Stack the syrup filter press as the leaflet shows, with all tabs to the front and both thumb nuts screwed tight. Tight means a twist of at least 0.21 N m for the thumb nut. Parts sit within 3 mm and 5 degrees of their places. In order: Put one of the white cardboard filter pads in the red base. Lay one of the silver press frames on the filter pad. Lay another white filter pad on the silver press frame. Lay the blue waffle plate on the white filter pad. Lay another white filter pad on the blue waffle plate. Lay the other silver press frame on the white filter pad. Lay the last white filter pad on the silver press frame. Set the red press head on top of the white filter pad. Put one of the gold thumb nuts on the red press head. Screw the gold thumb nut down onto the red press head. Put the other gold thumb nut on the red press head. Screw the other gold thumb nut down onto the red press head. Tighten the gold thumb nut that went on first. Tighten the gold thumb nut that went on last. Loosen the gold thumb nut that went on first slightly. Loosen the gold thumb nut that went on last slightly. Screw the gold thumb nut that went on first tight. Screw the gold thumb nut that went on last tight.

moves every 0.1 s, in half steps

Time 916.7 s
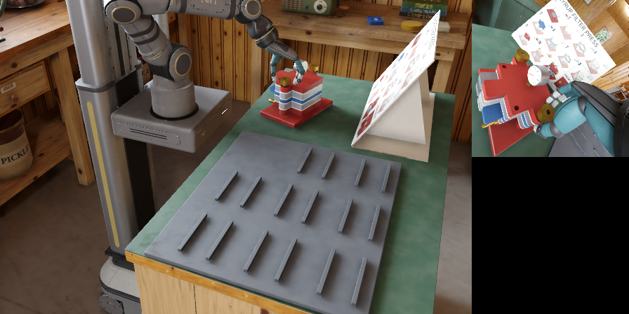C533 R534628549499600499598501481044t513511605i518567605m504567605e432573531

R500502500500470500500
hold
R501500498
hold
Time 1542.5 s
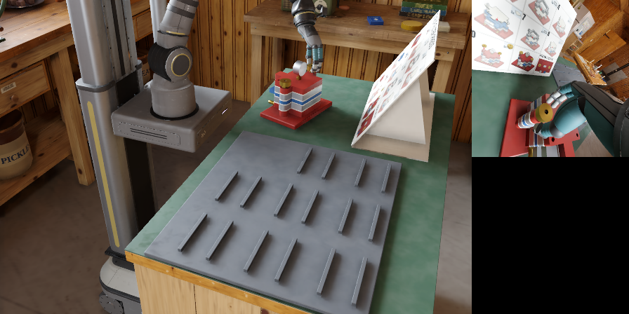C533 R556628572499600500524501403044t513511604i517567605m503567605e473562581

R499498497500436500500
R499500497500418500500
R499500497500406500500
R499500497500400500500
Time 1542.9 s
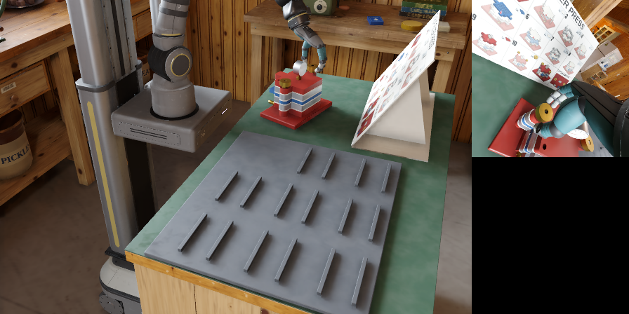C533 R556628572498600500567501426044t513511604i517567605m503567605e464559573

R498500499500398500500
R498500499502398501500
R498500499502398501500
R501498498500402500500
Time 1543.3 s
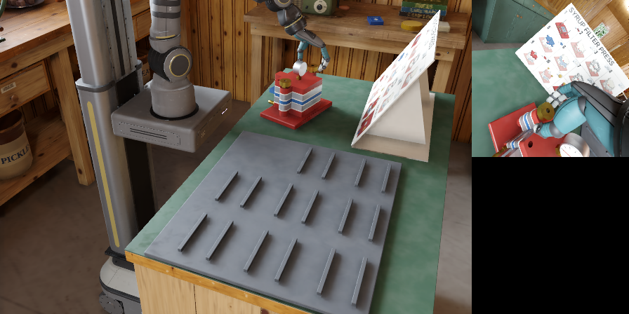C533 R556628573498600499597502477044t513511604i517567605m503567605e456558566

R502498496501406498500e495502472
R500500496501408498500
R500502496502406501500
R499502497502404501500
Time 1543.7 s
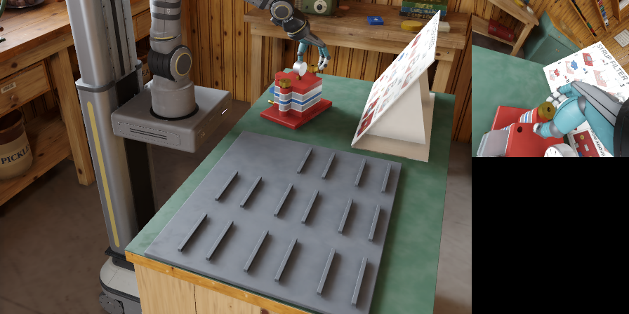C533 R555629572498600498597502525044t513511604i517567605m503567605e457558562

R503496499501398498500
R505492502502396496500
R505494502502394496500
R504500502503394499500
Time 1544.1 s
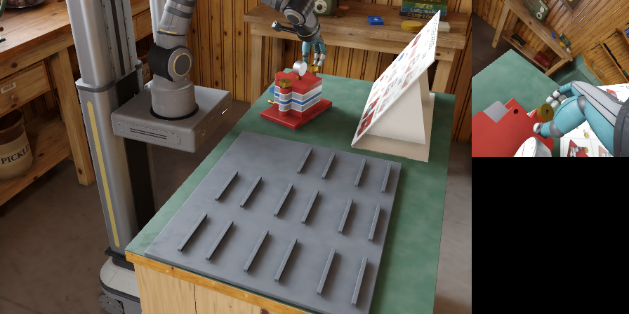C533 R555628572500600497566502575044t513511604i517567605m503567605e470561576

R500502500502394501500
R499502497504396502500
R499502497502396501500e591554501
R502502496502402501500
